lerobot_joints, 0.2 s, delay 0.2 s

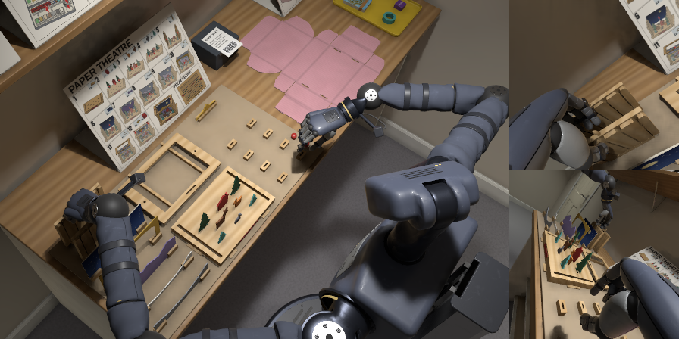R joints 111 97 -127 124 134 -34 -66, 400 -261 946, 21 37 -91, 44 79 42, 17, tips 14 24 124, 15 69 126, 6 43 74, -10 40 66, -21 39 60. L joints 90 45 -88 83 63 -61 45, 688 259 978, 4 0 -100, -100 -2 -4, 27, tips 15 -25 124, 21 -67 125, 4 -68 125, -12 -68 121, -28 -70 109. Torso joints 662. Base. Camera 83 539 2194, 27 -45 -85, -80 -60 7
{"right_j1.pos": 111.4, "right_j2.pos": 96.9, "right_j3.pos": -126.6, "right_j4.pos": 124.4, "right_j5.pos": 134.4, "right_j6.pos": -33.9, "right_j7.pos": -66.2, "right_grip.pos": 18, "right_thumb_x.pos": 14.5, "right_thumb_y.pos": 24.1, "right_thumb_z.pos": 124.5, "right_index_x.pos": 14.8, "right_index_y.pos": 69.3, "right_index_z.pos": 125.7, "right_middle_x.pos": 6.3, "right_middle_y.pos": 43.4, "right_middle_z.pos": 74.0, "right_ring_x.pos": -9.7, "right_ring_y.pos": 40.2, "right_ring_z.pos": 65.7, "right_little_x.pos": -21.5, "right_little_y.pos": 39.1, "right_little_z.pos": 59.7, "left_j1.pos": 89.6, "left_j2.pos": 45.2, "left_j3.pos": -88.3, "left_j4.pos": 82.7, "left_j5.pos": 62.9, "left_j6.pos": -61.4, "left_j7.pos": 45.2, "left_grip.pos": 28, "left_thumb_x.pos": 14.9, "left_thumb_y.pos": -25.5, "left_thumb_z.pos": 124.3, "left_index_x.pos": 20.7, "left_index_y.pos": -67.4, "left_index_z.pos": 125.5, "left_middle_x.pos": 4.3, "left_middle_y.pos": -68.1, "left_middle_z.pos": 125.1, "left_ring_x.pos": -12.3, "left_ring_y.pos": -68.4, "left_ring_z.pos": 121.5, "left_little_x.pos": -27.6, "left_little_y.pos": -70.5, "left_little_z.pos": 109.1, "t1.pos": 662.4, "forward.pos": 0.0, "left.pos": 0.0, "turn_left.pos": 0.0}

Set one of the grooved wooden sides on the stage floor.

{"right_j1.pos": 111.4, "right_j2.pos": 97.0, "right_j3.pos": -126.6, "right_j4.pos": 124.5, "right_j5.pos": 134.4, "right_j6.pos": -33.9, "right_j7.pos": -66.2, "right_grip.pos": 18, "right_thumb_x.pos": 14.6, "right_thumb_y.pos": 23.9, "right_thumb_z.pos": 124.5, "right_index_x.pos": 14.7, "right_index_y.pos": 69.6, "right_index_z.pos": 125.7, "right_middle_x.pos": 6.3, "right_middle_y.pos": 43.2, "right_middle_z.pos": 74.0, "right_ring_x.pos": -9.9, "right_ring_y.pos": 40.3, "right_ring_z.pos": 65.4, "right_little_x.pos": -21.3, "right_little_y.pos": 39.1, "right_little_z.pos": 59.7, "left_j1.pos": 87.0, "left_j2.pos": 45.4, "left_j3.pos": -88.9, "left_j4.pos": 83.4, "left_j5.pos": 59.7, "left_j6.pos": -59.1, "left_j7.pos": 47.2, "left_grip.pos": 28, "left_thumb_x.pos": 14.9, "left_thumb_y.pos": -25.1, "left_thumb_z.pos": 124.5, "left_index_x.pos": 20.7, "left_index_y.pos": -66.7, "left_index_z.pos": 125.7, "left_middle_x.pos": 4.3, "left_middle_y.pos": -67.4, "left_middle_z.pos": 125.5, "left_ring_x.pos": -12.3, "left_ring_y.pos": -68.9, "left_ring_z.pos": 121.5, "left_little_x.pos": -27.4, "left_little_y.pos": -70.8, "left_little_z.pos": 109.3, "t1.pos": 662.3, "forward.pos": 0.1, "left.pos": 0.0, "turn_left.pos": 0.0}
